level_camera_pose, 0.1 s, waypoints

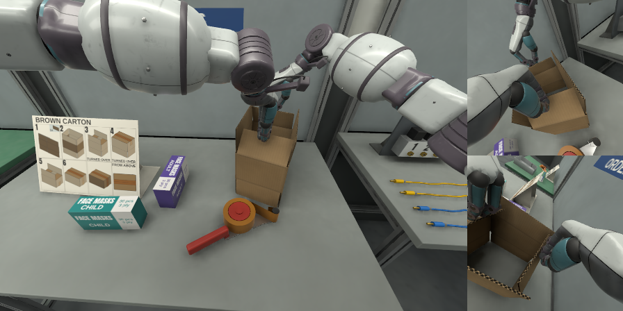R 160 294 673, 0 100 0, -96 0 27, 0, tips 21 55 152, 31 65 154, 6 61 153. L 97 292 476, 6 100 -2, -26 0 -96, 0, tips 19 -52 152, 26 -64 154, 6 -59 152. Base. Head 0 38. Camera 569, 0 62 79, 100 0 0
R540574418500600500404500527000t500500500i500500500m500500500 L524573369506600498474500404000t500500500i500500500m500500500 B500500500 E500500

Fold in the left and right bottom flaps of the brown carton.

R539576415499600500404500527000t504525489i498482492m501494497 L526577374508600498474500404000t505475489i503519491m501504497 B500500501 E501500
